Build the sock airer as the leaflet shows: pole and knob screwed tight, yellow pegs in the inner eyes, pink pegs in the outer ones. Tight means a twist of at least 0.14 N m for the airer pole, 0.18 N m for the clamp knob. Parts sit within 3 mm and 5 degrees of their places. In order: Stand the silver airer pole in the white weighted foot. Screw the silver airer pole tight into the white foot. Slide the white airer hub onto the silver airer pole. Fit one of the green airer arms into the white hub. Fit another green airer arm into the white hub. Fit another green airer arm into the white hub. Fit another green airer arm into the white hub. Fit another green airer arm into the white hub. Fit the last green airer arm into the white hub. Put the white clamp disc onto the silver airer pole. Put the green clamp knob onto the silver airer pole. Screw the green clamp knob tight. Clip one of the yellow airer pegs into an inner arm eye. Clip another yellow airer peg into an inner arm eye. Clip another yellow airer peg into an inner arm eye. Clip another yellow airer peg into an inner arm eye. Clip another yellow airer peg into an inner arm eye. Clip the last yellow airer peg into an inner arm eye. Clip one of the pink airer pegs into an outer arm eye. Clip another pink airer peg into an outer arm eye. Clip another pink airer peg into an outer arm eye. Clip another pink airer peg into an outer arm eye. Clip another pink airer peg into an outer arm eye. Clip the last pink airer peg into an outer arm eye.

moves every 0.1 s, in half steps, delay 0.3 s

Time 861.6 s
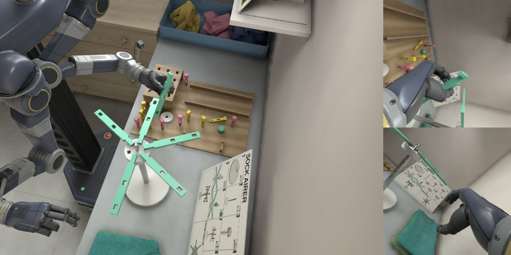C559 R414711298556581483582443500070t515504625i524589626m506589625r490540566l479539560e379734358 L478713418536463415416447487017t515471624i524440626m507439625r490457556l478458551e379690416

hold
hold
L496504499499502502500
L493508496499506502500
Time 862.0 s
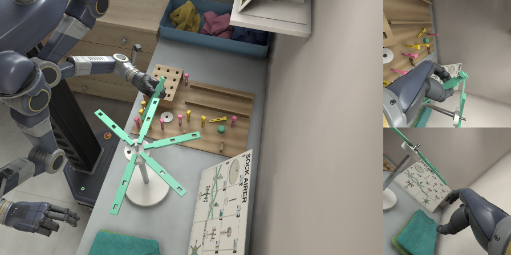C559 R414711298556581483582443500070t515504625i524589626m506589625r490540566l479539560e378734358 L472714416531458415418443498017t515471624i524440626m507439625r490457556l478458551e379689416

L489512491497512505500
L486514487496516507500e506510500
L483514484495520510500
L479518479493522512500e502518508
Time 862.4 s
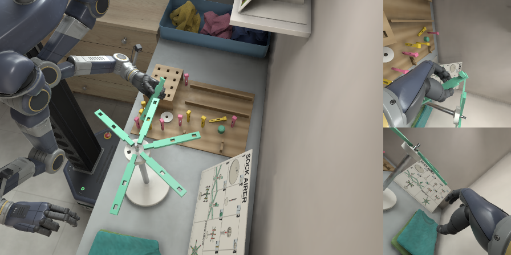C559 R414711298556581483582443500070t515504625i524589626m506589625r490540566l479539560e378734358 L471715415529458414418442500017t515471624i524440626m507439625r490457556l478458551e378690416

L474520476493524512500e507516504
L474520476493524512500
L474518474491524511500
L473518472490524507500e501520512
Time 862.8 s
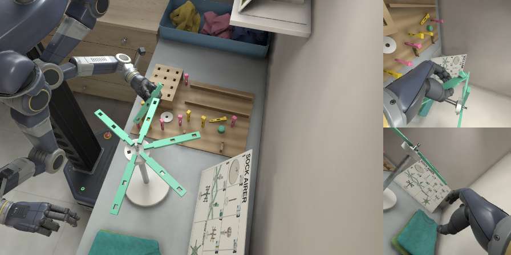C559 R414711298556581483582443500070t515504625i524589626m506589625r490540566l479539560e378734358 L467717411520457412424437514017t515471624i524440626m507439625r490457556l478458551e379693417

L469516465485520504500
L465510458480516502500e502492493
L460504457474508497500
L464500461473502493500
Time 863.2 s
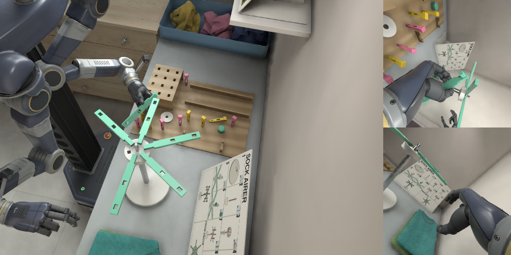C559 R414711298556581483582443500070t515504625i524589626m506589625r490540566l479539560e378734358 L461721405507452413433433532017t515471624i524440626m507439625r490457556l478458551e379696419

L463498459473500493500e499480488
L463498459475498493500
L462498457475498493500e502484491
L461498451473500493500
